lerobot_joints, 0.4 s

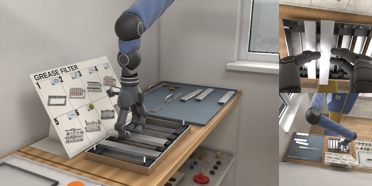R joints 95 2 -116 99 -64 1 -89, 637 165 53, 0 0 -100, 11 -99 0, 26, tips 0 -25 159, 15 23 161, -15 23 160. Torso joints 841. Base. Camera 56 973 488, 54 -80 -28, -83 -56 -1
{"j1.pos": 95.4, "j2.pos": 1.6, "j3.pos": -116.2, "j4.pos": 99.2, "j5.pos": -63.6, "j6.pos": 1.0, "j7.pos": -89.4, "grip.pos": 17, "thumb_x.pos": 0.0, "thumb_y.pos": -24.9, "thumb_z.pos": 159.1, "index_x.pos": 15.2, "index_y.pos": 23.5, "index_z.pos": 160.5, "middle_x.pos": -15.2, "middle_y.pos": 23.5, "middle_z.pos": 160.3, "t1.pos": 841.2, "forward.pos": 0.0, "left.pos": 0.0, "turn_left.pos": 0.0}

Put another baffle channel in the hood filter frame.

{"j1.pos": 95.2, "j2.pos": 1.6, "j3.pos": -116.2, "j4.pos": 99.2, "j5.pos": -63.5, "j6.pos": 0.8, "j7.pos": -89.4, "grip.pos": 8, "thumb_x.pos": 0.0, "thumb_y.pos": -17.7, "thumb_z.pos": 155.6, "index_x.pos": 15.2, "index_y.pos": 17.0, "index_z.pos": 158.2, "middle_x.pos": -15.2, "middle_y.pos": 18.0, "middle_z.pos": 158.1, "t1.pos": 841.2, "forward.pos": 0.0, "left.pos": 0.0, "turn_left.pos": 0.0}
